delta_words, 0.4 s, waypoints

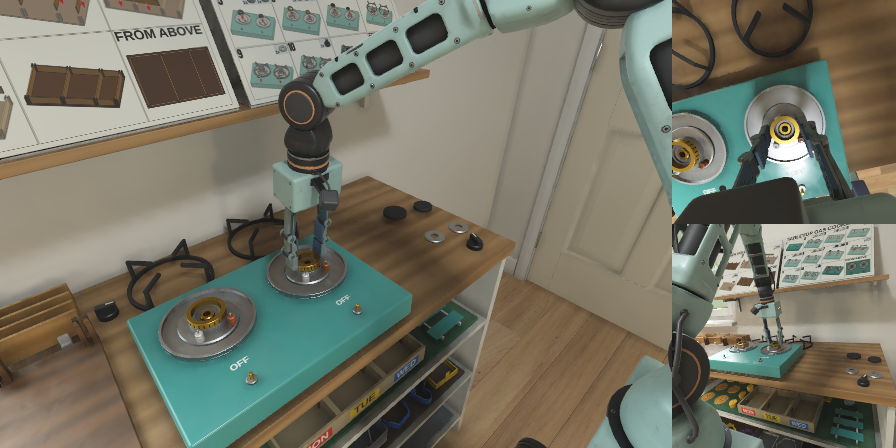R -64 409 557, -9 99 10, 76 0 64, 47. Base. Camera 1291, -1 53 85, 100 2 0

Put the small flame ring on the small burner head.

R down 3 tipaway 0 open 14 B500500500
